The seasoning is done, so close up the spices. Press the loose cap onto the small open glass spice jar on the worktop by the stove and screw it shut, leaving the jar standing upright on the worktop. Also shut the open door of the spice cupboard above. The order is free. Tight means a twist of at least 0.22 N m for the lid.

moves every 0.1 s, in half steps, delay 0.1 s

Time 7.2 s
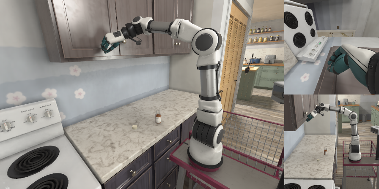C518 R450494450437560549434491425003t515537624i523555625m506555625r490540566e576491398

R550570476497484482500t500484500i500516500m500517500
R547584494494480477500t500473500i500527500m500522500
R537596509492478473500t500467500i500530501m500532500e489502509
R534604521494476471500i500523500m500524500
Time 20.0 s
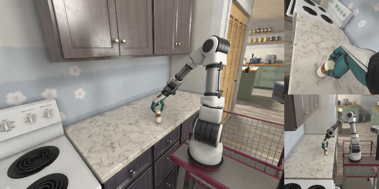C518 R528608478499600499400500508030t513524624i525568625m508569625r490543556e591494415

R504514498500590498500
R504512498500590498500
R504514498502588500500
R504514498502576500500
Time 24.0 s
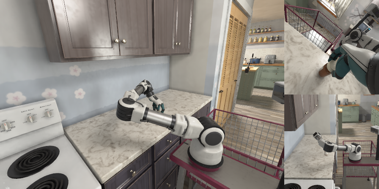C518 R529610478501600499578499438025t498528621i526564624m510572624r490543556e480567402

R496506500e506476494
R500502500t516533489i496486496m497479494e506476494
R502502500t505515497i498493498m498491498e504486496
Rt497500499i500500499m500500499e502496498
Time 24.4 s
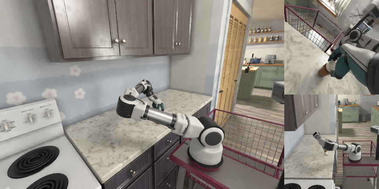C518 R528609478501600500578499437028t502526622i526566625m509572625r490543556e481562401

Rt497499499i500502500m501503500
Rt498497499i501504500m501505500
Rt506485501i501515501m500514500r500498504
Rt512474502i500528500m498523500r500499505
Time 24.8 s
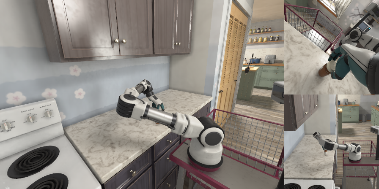C518 R528610478500600500578500437040t500521621i527572625m510579625r490543557e481562401

Rt512480502i497520500m498515500r500499505
Rt509490501i497509500m498505500r500499505
Rt505499501r500499504
R502496500m499498500r500499504
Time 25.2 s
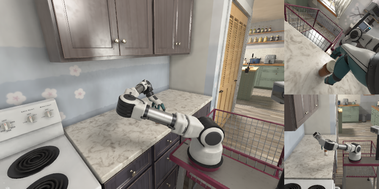C518 R528610478500600500578500437077t512501624i525592625m507593625r490541563e481562401

R502486500i499500500
R504472500t501500500
R506450494t501500500
R509428487e525434484
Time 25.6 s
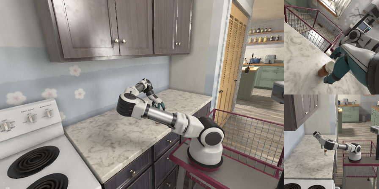C518 R528606478500600500578500437075t514502624i524592625m507592625r490540566e482561401

R518416475e534420473
R525416466
R523432468
R518452475
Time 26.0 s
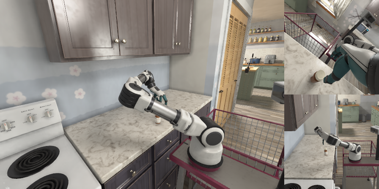C518 R532588472500600500578500437075t515502624i524592625m507592625r490540566e489545394

R511476487
R506490494
hold
hold
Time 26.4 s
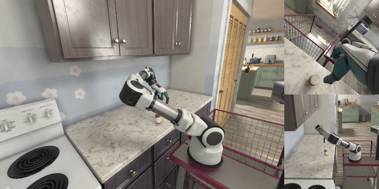C518 R533585470500600500578500437075t515502624i524592625m507592625r490540566e490543393

hold
hold
hold
hold
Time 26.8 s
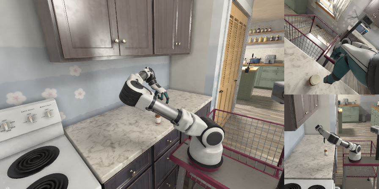C518 R533585470500600500578500437075t515502624i524592625m507592625r490540566e489543393

hold
hold
hold
hold
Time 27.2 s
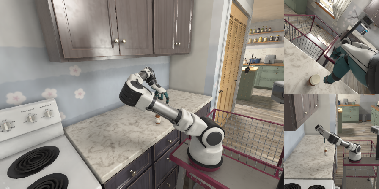C518 R533585470500600500578500437075t515502624i524592625m507592625r490540566e489543393

done
